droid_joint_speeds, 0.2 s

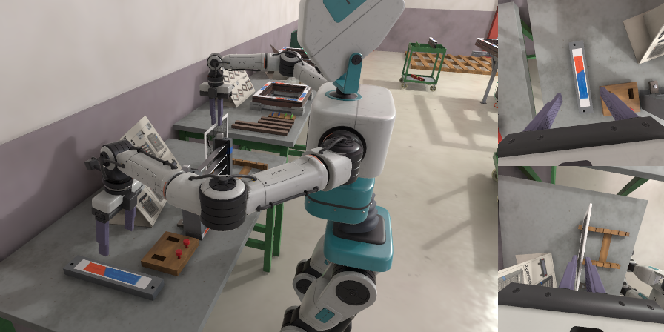R joints 109 35 -113 57 -71 89 -71, 593 -327 239, 0 0 -100, -100 1 0, 19. L joints 90 56 -88 76 85 -81 -159, 581 399 173, 20 0 -98, 0 -100 0, 95. Torso joints 355. Base. Camera 47 966 772, 26 -84 -47, -95 -30 2

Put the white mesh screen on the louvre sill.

[0.00, -0.01, 0.00, -0.01, 0.00, 0.00, -0.01, 1.00, 0.00, 0.00, 0.00, 0.00, 0.00, 0.00, 0.00, 0.26, 0.000, 0.000, 0.000, 0.00]
